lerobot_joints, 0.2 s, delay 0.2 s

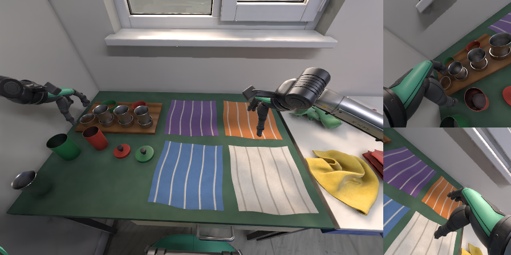R joints 57 60 -53 123 -135 79 -125, 495 -199 943, 0 0 -100, 100 0 0, 96, tips 15 -12 123, 21 106 124, 4 106 125, -13 107 122, -28 104 102. L joints 18 71 -8 97 67 -57 12, 530 446 924, 4 -5 -100, -100 -1 -4, 80, tips 15 1 124, 24 -94 125, 6 -95 126, -10 -40 66, -22 -39 59. Torso joints 259. Base. Camera 129 4 1309, 66 3 -75, 4 -100 0
{"right_j1.pos": 56.6, "right_j2.pos": 60.2, "right_j3.pos": -53.5, "right_j4.pos": 122.6, "right_j5.pos": -135.5, "right_j6.pos": 78.6, "right_j7.pos": -125.0, "right_grip.pos": 100, "right_thumb_x.pos": 14.9, "right_thumb_y.pos": -11.9, "right_thumb_z.pos": 123.1, "right_index_x.pos": 21.1, "right_index_y.pos": 105.6, "right_index_z.pos": 124.2, "right_middle_x.pos": 3.9, "right_middle_y.pos": 106.2, "right_middle_z.pos": 125.3, "right_ring_x.pos": -12.6, "right_ring_y.pos": 106.7, "right_ring_z.pos": 121.6, "right_little_x.pos": -28.2, "right_little_y.pos": 104.4, "right_little_z.pos": 102.2, "left_j1.pos": 17.6, "left_j2.pos": 70.6, "left_j3.pos": -7.5, "left_j4.pos": 97.2, "left_j5.pos": 67.0, "left_j6.pos": -57.3, "left_j7.pos": 11.9, "left_grip.pos": 84, "left_thumb_x.pos": 14.6, "left_thumb_y.pos": 1.1, "left_thumb_z.pos": 124.3, "left_index_x.pos": 23.6, "left_index_y.pos": -94.1, "left_index_z.pos": 125.5, "left_middle_x.pos": 6.0, "left_middle_y.pos": -94.6, "left_middle_z.pos": 125.5, "left_ring_x.pos": -9.8, "left_ring_y.pos": -40.4, "left_ring_z.pos": 65.8, "left_little_x.pos": -21.5, "left_little_y.pos": -39.2, "left_little_z.pos": 59.3, "t1.pos": 258.7, "forward.pos": 0.0, "left.pos": 0.0, "turn_left.pos": 0.0}

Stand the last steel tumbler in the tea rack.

{"right_j1.pos": 56.7, "right_j2.pos": 60.2, "right_j3.pos": -53.4, "right_j4.pos": 122.7, "right_j5.pos": -135.5, "right_j6.pos": 78.8, "right_j7.pos": -125.0, "right_grip.pos": 100, "right_thumb_x.pos": 14.9, "right_thumb_y.pos": -11.9, "right_thumb_z.pos": 123.1, "right_index_x.pos": 21.1, "right_index_y.pos": 105.6, "right_index_z.pos": 124.3, "right_middle_x.pos": 3.9, "right_middle_y.pos": 106.2, "right_middle_z.pos": 125.3, "right_ring_x.pos": -12.6, "right_ring_y.pos": 106.7, "right_ring_z.pos": 121.6, "right_little_x.pos": -28.2, "right_little_y.pos": 104.3, "right_little_z.pos": 102.2, "left_j1.pos": -12.7, "left_j2.pos": 69.7, "left_j3.pos": 21.9, "left_j4.pos": 110.8, "left_j5.pos": 59.6, "left_j6.pos": -62.4, "left_j7.pos": 13.1, "left_grip.pos": 84, "left_thumb_x.pos": 14.7, "left_thumb_y.pos": 1.0, "left_thumb_z.pos": 124.4, "left_index_x.pos": 23.6, "left_index_y.pos": -94.0, "left_index_z.pos": 125.5, "left_middle_x.pos": 5.9, "left_middle_y.pos": -94.7, "left_middle_z.pos": 125.6, "left_ring_x.pos": -9.8, "left_ring_y.pos": -40.4, "left_ring_z.pos": 65.7, "left_little_x.pos": -21.2, "left_little_y.pos": -38.5, "left_little_z.pos": 58.6, "t1.pos": 257.9, "forward.pos": 0.0, "left.pos": 0.0, "turn_left.pos": 0.0}
